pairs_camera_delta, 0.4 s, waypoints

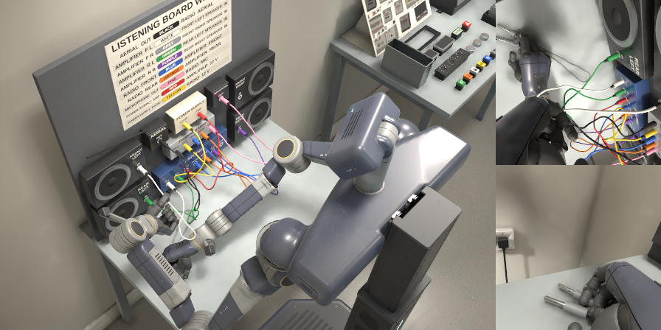R -235 351 1712, -20 91 37, -97 -14 -18, 11, tips 18 28 106, 18 66 107, 7 43 74, -10 40 66, -21 39 59. L -216 99 1548, 46 -66 59, 9 -63 -77, 13, tips 17 -27 106, 17 -67 108, 6 -44 74, -10 -40 66, -22 -39 60. Base. Camera 1571, 2 -62 -79

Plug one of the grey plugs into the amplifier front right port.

R: position x=+14 y=+2 z=+0 rotation rx=-0.7 ry=+1.3 rz=-1.0 grip=+1 thumb thumb_x=-1 thumb_y=-1 thumb_z=+0 index index_x=+0 index_y=+0 index_z=+0 middle middle_x=+0 middle_y=+0 middle_z=+0 ring ring_x=+0 ring_y=+0 ring_z=+0 little little_x=+0 little_y=+0 little_z=+0 | L: position x=+0 y=+0 z=+0 grip=+1 thumb thumb_x=+0 thumb_y=+0 thumb_z=+0 index index_x=+0 index_y=+0 index_z=+0 middle middle_x=+0 middle_y=+0 middle_z=-1 ring ring_x=+0 ring_y=+0 ring_z=+0 little little_x=+0 little_y=+0 little_z=+0 | base forward=+0 left=+0 turn_left=+0.0
